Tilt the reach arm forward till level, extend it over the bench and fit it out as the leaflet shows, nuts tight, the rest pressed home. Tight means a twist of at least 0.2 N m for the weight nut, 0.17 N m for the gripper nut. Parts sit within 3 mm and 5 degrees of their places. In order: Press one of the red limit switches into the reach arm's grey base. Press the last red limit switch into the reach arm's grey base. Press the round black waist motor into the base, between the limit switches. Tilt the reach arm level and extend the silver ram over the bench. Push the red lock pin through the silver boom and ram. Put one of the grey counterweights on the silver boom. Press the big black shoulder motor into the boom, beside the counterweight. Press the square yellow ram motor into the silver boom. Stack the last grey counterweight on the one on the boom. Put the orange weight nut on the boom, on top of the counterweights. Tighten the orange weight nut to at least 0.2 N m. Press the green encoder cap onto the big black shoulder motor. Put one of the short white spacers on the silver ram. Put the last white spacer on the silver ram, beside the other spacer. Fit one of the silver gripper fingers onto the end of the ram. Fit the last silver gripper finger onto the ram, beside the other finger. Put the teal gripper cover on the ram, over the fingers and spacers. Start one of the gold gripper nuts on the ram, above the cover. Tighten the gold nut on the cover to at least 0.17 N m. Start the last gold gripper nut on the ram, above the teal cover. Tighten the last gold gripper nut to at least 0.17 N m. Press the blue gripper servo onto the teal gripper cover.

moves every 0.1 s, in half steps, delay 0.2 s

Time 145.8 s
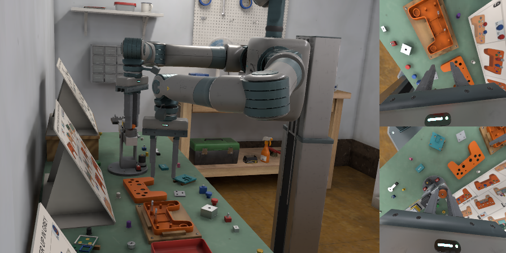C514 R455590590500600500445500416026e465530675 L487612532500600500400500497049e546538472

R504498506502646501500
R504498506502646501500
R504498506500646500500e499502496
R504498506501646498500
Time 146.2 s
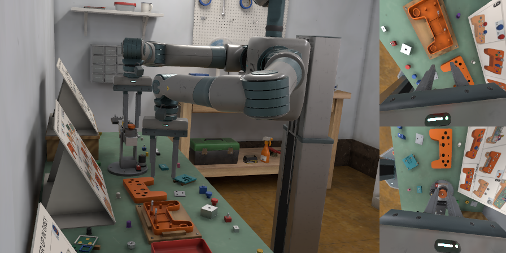C514 R454590590500600500401500487026e465530675 L487612532500600500400500497049e546538472

R506498506501646498500
R506498506501646498500e499502496
R506498506501646498500e501500496
R506498506501646498500e501500496
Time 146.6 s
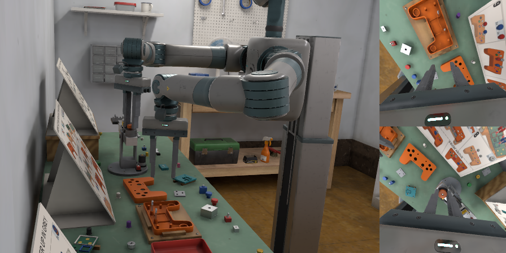C514 R454590590499600500425500566026e465530675 L487612532500600500400500497049e546538472

R507498504501646498500e499504496
R507498504499648497500e499504496
R507498504498648499500
R507498504498646499500
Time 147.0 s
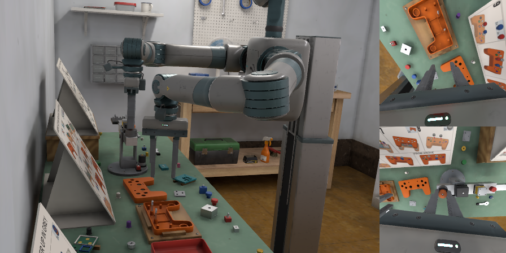C514 R454590590499600500500500600026e465530675 L487612532500600500400500497049e546538472

R507498504500646500500
R508498503500644500500e499502496
R506498502500612500500e501502496
R506498502500566500500
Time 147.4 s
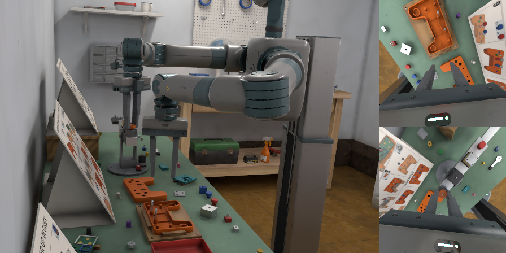C514 R454590590500600500576500565026e465531675 L487612532500600500400500497049e546538472

hold
hold
hold
hold
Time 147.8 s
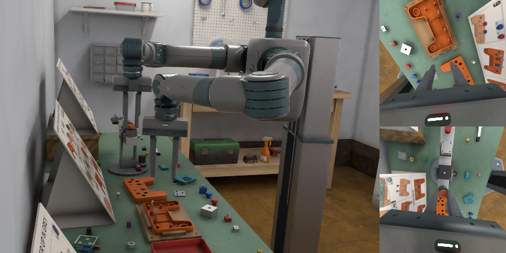C514 R454590590500600500598500521026e465531675 L487612532500600500400500497049e546538472

R506498502500452500510
R506498502500404500508
R503496503500368500500
R501498503500358500500e500498500
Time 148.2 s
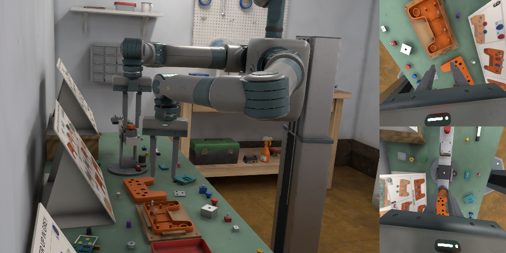C514 R455590590500600500597500526036e465531674 L487612532500600500400500497049e546538472

R501498503500354500500
R501498503500354500500
R502498501500354500500
R501498503500354500500e499498496
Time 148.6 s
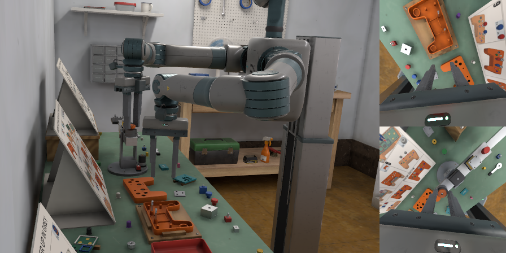C514 R455590590500600500550500587034e465531675 L487612532500600500400500497049e546538472

R501498503500354500500
R501496503500354500500
R504498501500354500500
R504498501500354500500e500498494
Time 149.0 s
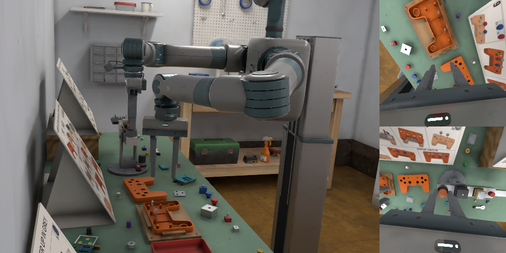C514 R455590590500600500467500595034e465530675 L487612532500600500400500497049e546538472

R501498503500352500500
R501498503500352500500
R501498503500354500500
R501498503500354500500e499498496
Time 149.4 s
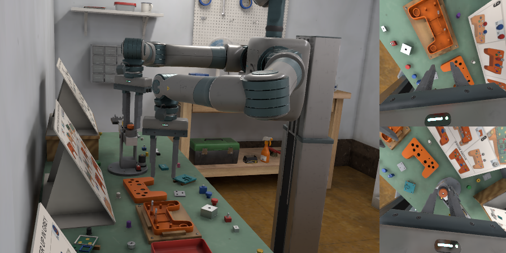C514 R455590590500600500407500537034e465530675 L487612532500600500400500497049e546538472

R501498503500354500500
R501498503500354500500
R504498501499354502500
R504498501499354502500e501498498 Le497504501
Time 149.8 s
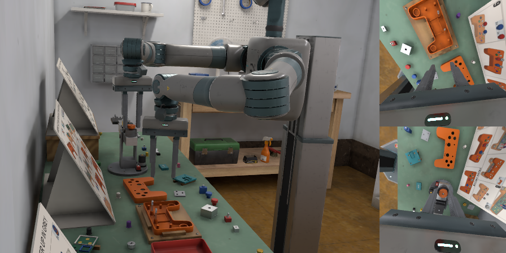C514 R455590590501600500411501455034e465530675 L487612532500600500400500497049e546538472

R501498503500354500500
R501498503500354500500
R501498503500354500500
R501498503498352499500e501498498 Le497504501
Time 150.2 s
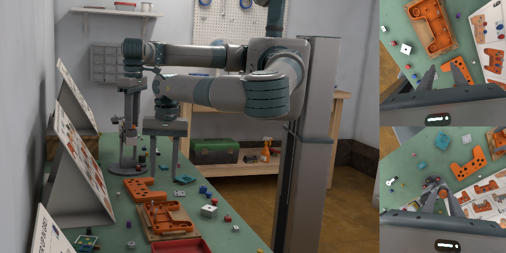C514 R455590590500600500476500403034e465530675 L487612532500600500400500497049e546538472

R501498503500354500500
R501498503500354500500
R503498503500356500500
R504498501500386500500
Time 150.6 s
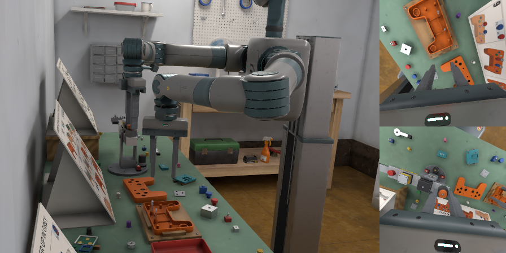C514 R455590590500600500566500424034e465529675 L487612532500600500400500497049e546538472

hold
R501498503500472500500
hold
hold
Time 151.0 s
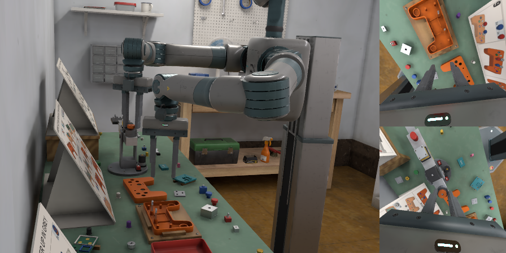C514 R455590590500600500596500473034e465530675 L487612532500600500400500497049e546538472

hold
R504498501500548500466e501498496
R504498501500596500500 Le495498502
R504498501498632499500
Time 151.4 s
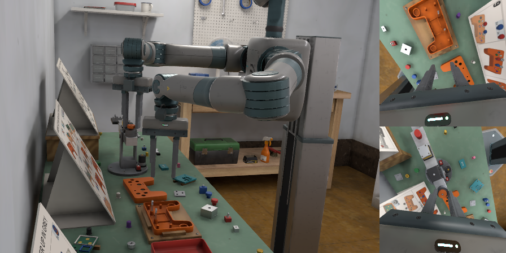C514 R455590590500600500597500476034e465530675 L487612532500600500400500497049e546538472

R504498501498642499500
R502498501500646500500
R501498503500646500500e501502498
R501498503500646500500
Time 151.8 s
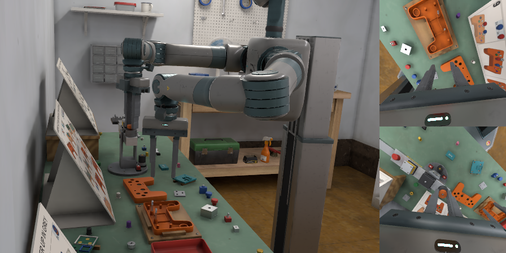C514 R455590590500600500564500423026e465530675 L487612532500600500400500497049e546538472

R501498503500646500500
R501498504500646500500e499502497
R501498504500648500500
R502498505500648500500
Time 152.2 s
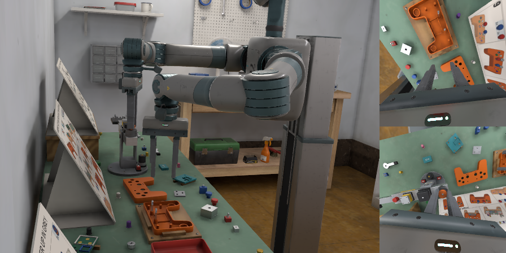C514 R455590590500600500485500401026e465530675 L487612532500600500400500497049e546538472

R502498505502648501500e499500496
R502498507502646501500
R504498508502646501500
R504498508502646501500e499500496
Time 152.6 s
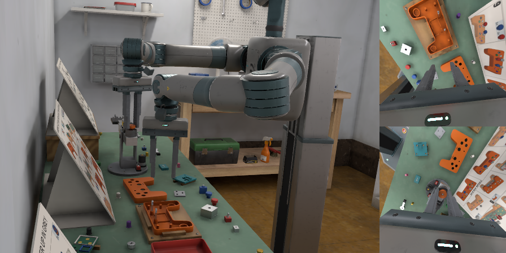C514 R455590590500600500415500447026e465530675 L487613532500600500400500497049e546538472

R504498508502646501500
R506498508500646500500
R506498508501646498500e499502496
R506498506501646498500e501500496
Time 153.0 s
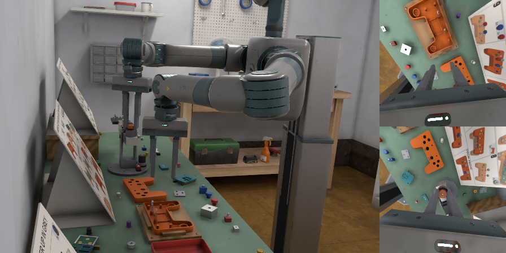C514 R454590590500600499404500529026e465530675 L487613532500600500400500497049e546538472

R506498506501646498500e500500494
R506498506501646498500e500502494
R508498507501646498500e502502494
R509498505499648497500
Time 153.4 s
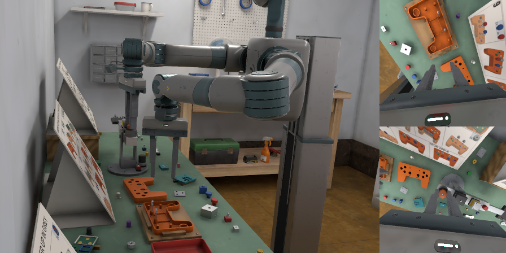C514 R454590590499600500459500591026e465530675 L487612532500600500400500497049e546538472

R507498504499648497500
R507498504499646497500
R508498503498646499500
R508498503500644500500e501500498
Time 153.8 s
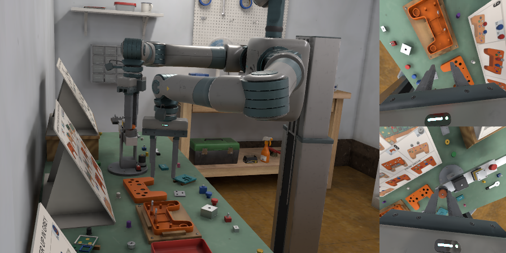C514 R454590590499600500542500591026e465530675 L487612532500600500400500497049e546538472

R508498503500612500500e501498498
R506498502500566500500e501500496
hold
hold
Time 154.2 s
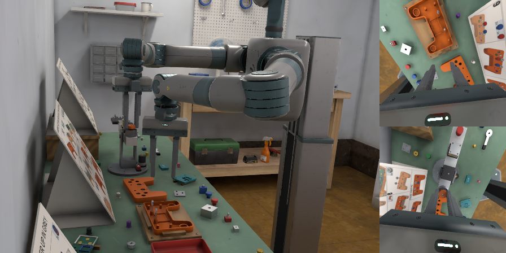C514 R454590591500600500595500532026e465531675 L487612532500600500400500497049e546538472

hold
hold
R506498502500452500510
R506498502500404500508
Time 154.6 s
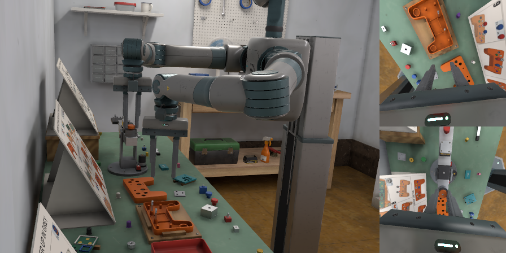C514 R454590591500600500598500520026e465531675 L487612532500600500400500497049e546538472

R504498501500368500500
R501496503500356500500e499496496
R501498503500354500500
R501498503500354500500
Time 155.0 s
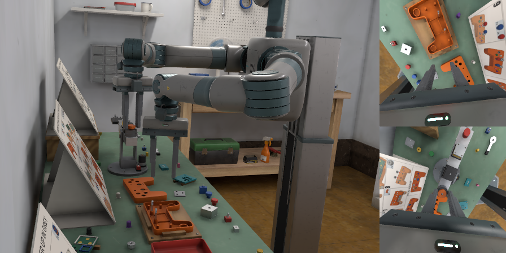C514 R455590590500600500581500559034e465531675 L487612532500600500400500497049e546538472

R504498501500354500500
R504496501500354500500e499498496
R503498503500354500500
R501498503500354500500
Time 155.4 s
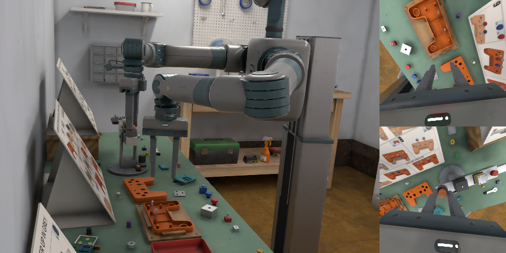C514 R455590590500600500509500600034e465531675 L487612532500600500400500497049e546538472

R501498503500354500500e500498494
R501498503500354500500
R502498501500352500500
R501498503500352500500
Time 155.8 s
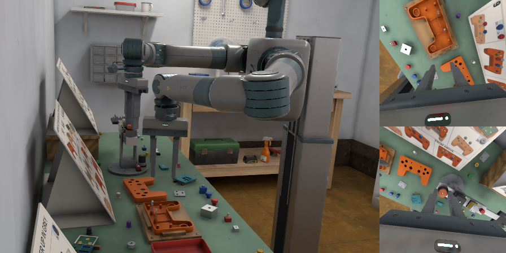C514 R455590590500600500431500573034e465531675 L487612532500600500400500497049e546538472

R501498503500354500500e500498494
R501498503500354500500
R502498501499354502500
R504498501499354502500e499498496
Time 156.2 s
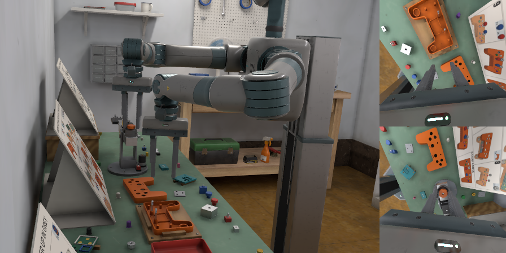C514 R455590590501600500400501495034e465531675 L487612532500600500400500497049e546538472

R503498503500354500500
R501496503500354500500
R501498503500354500500
R501498503500354500500e501498498
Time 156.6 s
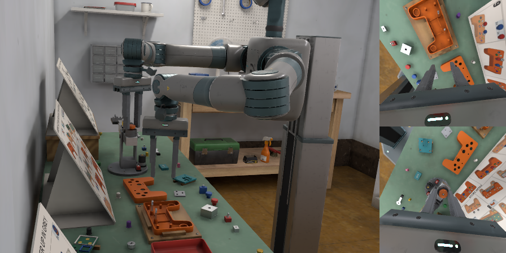C514 R455590590500600500438500422034e465530675 L487612532500600500400500497049e546538472

R501498503500354500500
R501498503498352499500
R504498501498352499500
R503498503500354500500e501498498 Le498502499
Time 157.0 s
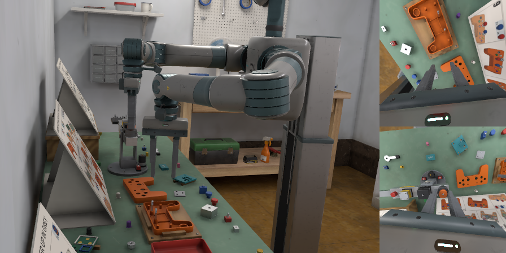C514 R455590590500600501518501402034e465530675 L487612532500600500400500497049e546537472

R501498503500356500500
R501498503500388500500
R502498501500434500500
hold
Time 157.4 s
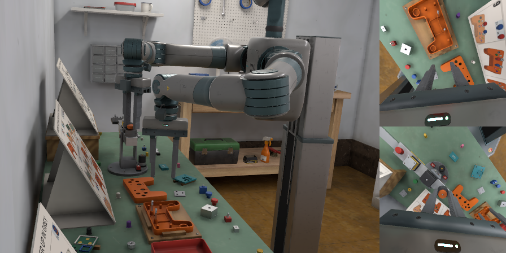C514 R455590590500600500586500449034e465530675 L487613532500600500400500497049e546537472

R503498503
hold
hold
R501498503500544500466
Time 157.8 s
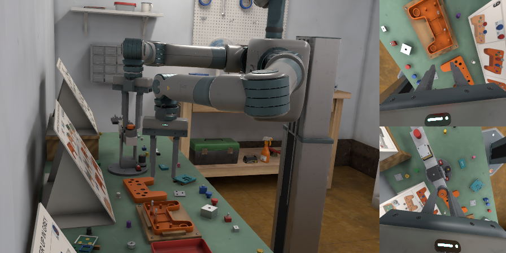C514 R455590590500600500597500476034e465530675 L487612532500600500400500497049e546537472

R502498501500590500500e501502498
R504498501498624499500 Le500504500
R504498501498636499500
R502498501500640500500e503502499
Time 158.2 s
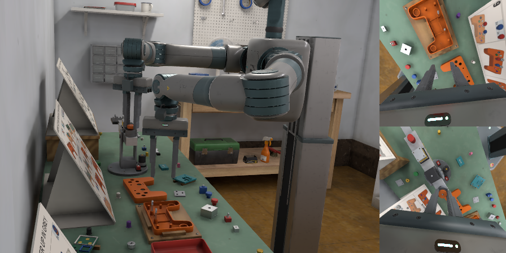C514 R455590591500600501590500456026e465530675 L487612532500600500400500497049e546537472

R501498503500640500500
R501498503500640500500
R501498503500640500500e501502496
R501498504500640500500
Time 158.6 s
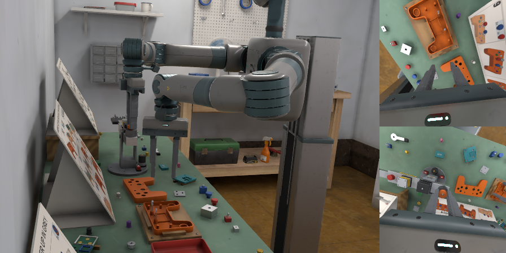C514 R455590590500600500531500405026e465530675 L487612532500600500400500497049e546538472

R501498504500640500500
R501498504500640500500e501498498
R502498505502640501500
R502498507502640501500
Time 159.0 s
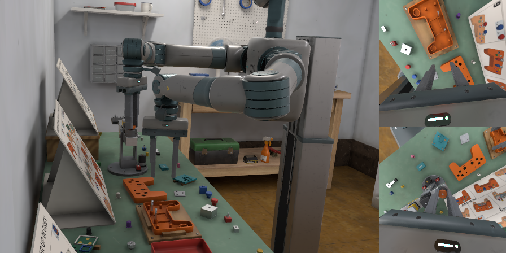C514 R455590590501600500453500412026e465530675 L487612532500600500400500497049e546538472

R502498507502640501500
R504498508502642501500
R504498508502642501500e501500496
R504498508502642501500
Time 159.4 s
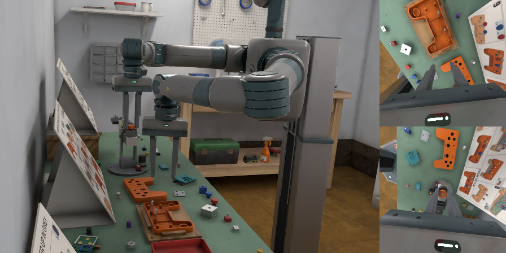C514 R455590590500600499404500474026e465530675 L487612532500600500400500497049e546538472

R505498504500634500500
R503498503500596500500
R504498501500554500500
hold
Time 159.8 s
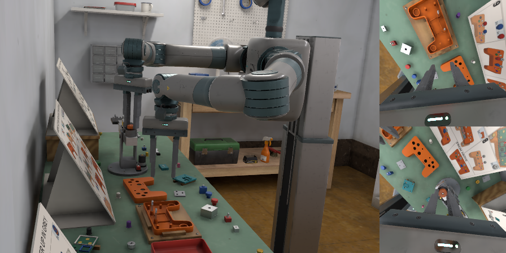C514 R455590591499600500414499551026e465530675 L487612533500600500400500497049e546538472

hold
hold
hold
R501498503498542499500
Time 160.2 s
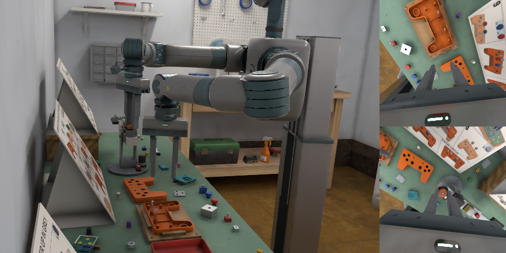C514 R455590590500600501428499570026e465531675 L487612532500600500400500497049e546538472

R501498503498582499500e499500497
R501498503498612499500
R501498503500614500500
R501498503500584500500
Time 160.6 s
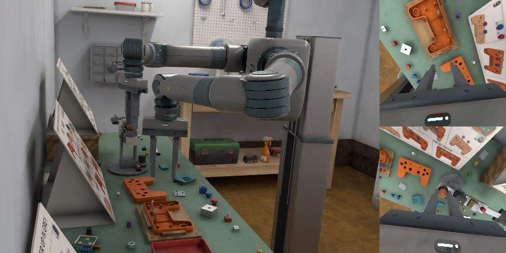C514 R455590590500600500450500586026e465531675 L487612532500600500400500497049e546538472

hold
hold
hold
hold
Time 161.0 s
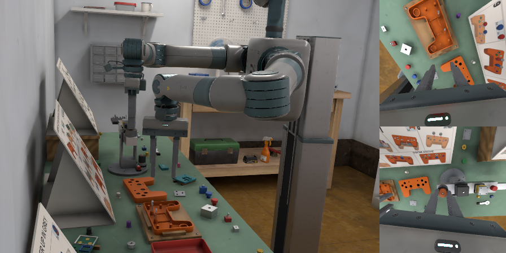C514 R455590590500600500491500600026e465531675 L487612532500600500400500497049e546538472

hold
R501498504500542500500
R501498504500582500500e499496496
R501498504500612500500
R501498504502616501500
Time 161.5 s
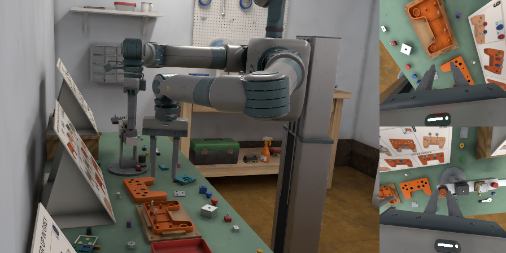C514 R455590590500600500503500600026e465531675 L487612532500600500400500497049e546538472

R501498504500586500500
hold
R502498505500518500500
hold
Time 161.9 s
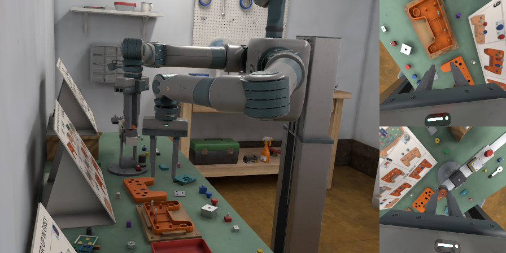C514 R455590590500600500556500583026e465531675 L487612532500600500400500497049e546538472

hold
hold
R504498506502502501510
hold
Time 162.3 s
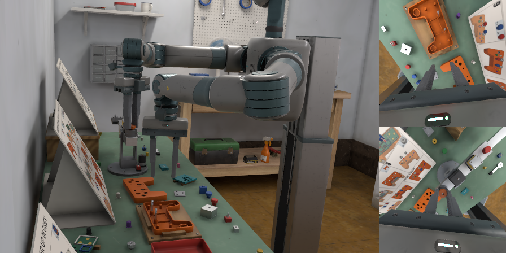C514 R455590590500600500559500580025e465531675 L487612532500600500400500497049e546538472

hold
hold
R502498501
hold
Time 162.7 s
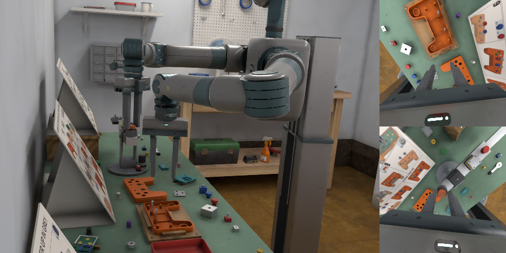C514 R455590591500600500560500580035e465531675 L487612533500600500400500497049e546538472

hold
hold
R501468503 L501498503500500500485
R501440509 L498494506
R501428547 L485478520500494500500
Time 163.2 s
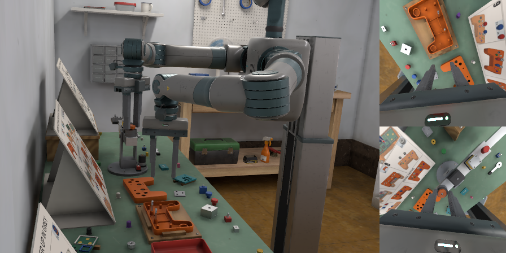C514 R455591590500600501560500580035e465531675 L487612532500600500400500497049e546538472

R501440591500502500500e491468582 L470458538500486500500
R498462630 L449434563500480500500
R495480650498504499500 L433416579498474499500
R497494657 L424406588498472499500
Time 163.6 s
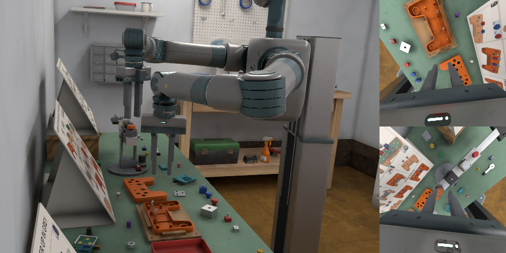C514 R455581596500600500560500580035e464526680 L485610535500600501400500494034e543538473

R499498658501504498500 L420402591500470500500e380460567
R500498656 L419404595500468500500
R501498657503504499500 L418410599500468500500
R499500658 L416420604500468500500
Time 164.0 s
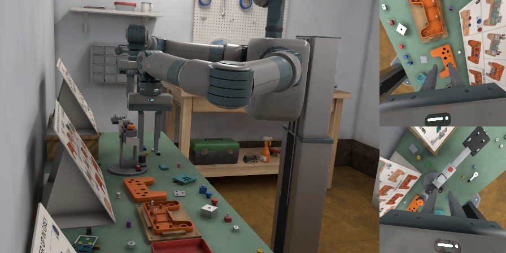C514 R453579621499600499562501579035e464526705 L472595548500600500402500478034e525534482

R498500660501504498500e546506643 L413430608499470502500
R498500660 L409442613499470502500
R499498658501504498500 L408454616499470502500
R500500656 L407468618499468502500
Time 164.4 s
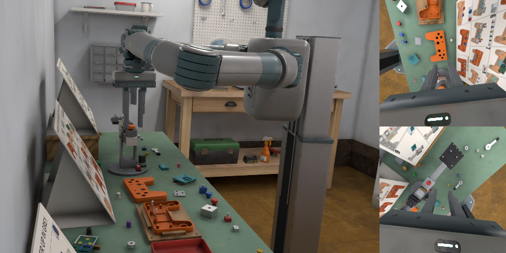C514 R453579647500600500563500577035e470528729 L458582565501600500408501460034e506526496

R498498656502504501500 L404478620499468502500
R498498656 L404488620501468503500
R498500656502504501500 L404500620501470503500e430492639
R499510652e584508600 L408522614501470503500e442500634
